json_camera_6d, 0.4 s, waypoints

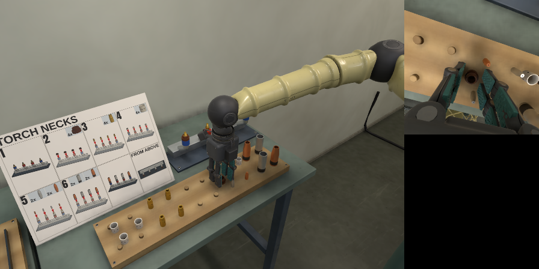R 61 128 880, 1 82 58, 81 -35 47, 36. Camera 643, -2 -81 -58
{"arm": {"position": [0.061, 0.128, 0.880], "rotation": [-0.582, -0.463, 0.669, 0.813, -0.345, 0.469], "gripper": 0.036}}

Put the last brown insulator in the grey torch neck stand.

{"arm": {"position": [0.061, 0.128, 0.881], "rotation": [-0.578, -0.465, 0.671, 0.816, -0.345, 0.464], "gripper": 0.010}}
